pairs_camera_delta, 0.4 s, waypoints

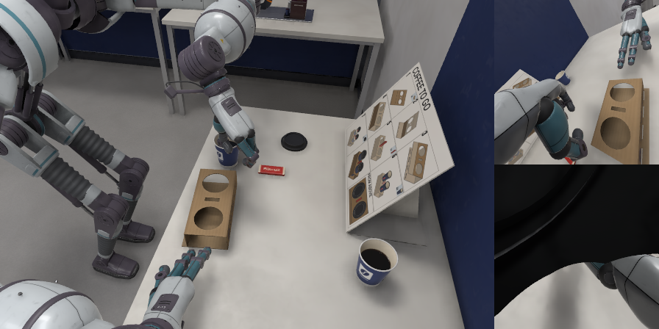R -119 303 689, 17 60 78, 16 -80 58, 35, tips 72 128 92, 38 177 120, 6 189 126. L -22 -17 873, 9 71 70, -66 -48 57, 27, tips 24 -26 134, 24 -92 136, 9 -55 93. Camera 1521, 0 -72 -69

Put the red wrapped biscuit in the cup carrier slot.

R: position x=+0 y=+0 z=+0 rotation rx=+0.0 ry=+0.0 rz=+0.0 grip=+1 thumb thumb_x=+0 thumb_y=+0 thumb_z=+0 index index_x=+0 index_y=-1 index_z=+0 middle middle_x=+0 middle_y=+0 middle_z=+1 | L: position x=+24 y=-20 z=+23 rotation rx=+1.0 ry=+12.9 rz=+11.8 thumb thumb_x=+0 thumb_y=-1 thumb_z=-1 index index_x=+0 index_y=+1 index_z=-1 middle middle_x=-1 middle_y=+0 middle_z=-1
